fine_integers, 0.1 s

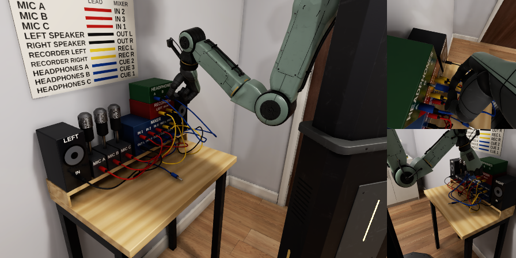R 467 289 255, 11 58 -81, 48 -74 -47, 0, tips 21 45 128, 26 65 132, 8 54 76, -14 51 68. Base. Camera -464 469 539, 88 -25 -39, -27 -96 2
46671,28895,25469,-24770,-5904,-3440,0,2091,4518,12818,2564,6506,13204,809,5388,7599,-1355,5144,6767,0,0,0

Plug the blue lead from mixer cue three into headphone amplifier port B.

46671,28805,25941,-24794,-5989,-3395,0,2402,5334,12377,2703,5476,12549,810,5318,7654,-1353,5147,6759,8,0,-1
